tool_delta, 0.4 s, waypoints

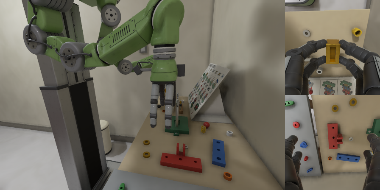R 57 162 366, 0 100 0, 29 0 96, 126, tips 18 -74 147, 18 74 147, -18 74 147, -18 -74 147. L 164 261 998, 0 100 0, 32 0 95, 20, tips 18 18 146, 18 -17 145, -18 -17 145, -18 18 146. Base. Camera 345, -2 28 96, 100 6 0

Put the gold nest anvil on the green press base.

R500499500t500500500i500500500m500500500r500500500 L479501390498500513485t500478490i500531485m500532484r500467483 B500500500
